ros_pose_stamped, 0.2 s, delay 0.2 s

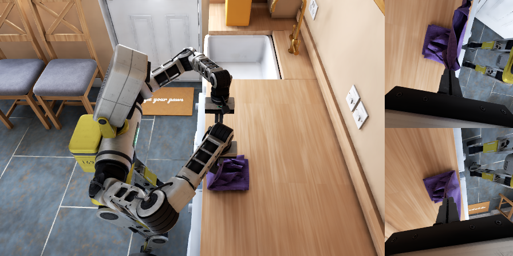R 423 -82 1136, 0 21 -98, -100 1 0, 2. L 425 85 1135, -1 -20 -98, -100 1 1, 2. Base. Camera 387 -644 1998, -6 64 -77, 100 4 -4
right_pose: {position: {x: 0.4230, y: -0.0816, z: 1.1357}, orientation: {x: -0.699, y: 0.707, z: 0.074, w: 0.074}}
right_gripper: {position: 0.0020}
left_pose: {position: {x: 0.4247, y: 0.0851, z: 1.1345}, orientation: {x: 0.701, y: -0.706, z: 0.070, w: 0.075}}
left_gripper: {position: 0.0023}
base: {forward: 0.0000, left: 0.0000, turn_left: 0.000}

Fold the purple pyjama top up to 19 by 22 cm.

right_pose: {position: {x: 0.4228, y: -0.0815, z: 1.1360}, orientation: {x: -0.699, y: 0.707, z: 0.072, w: 0.075}}
right_gripper: {position: 0.0000}
left_pose: {position: {x: 0.4248, y: 0.0856, z: 1.1351}, orientation: {x: 0.700, y: -0.707, z: 0.071, w: 0.074}}
left_gripper: {position: 0.0011}
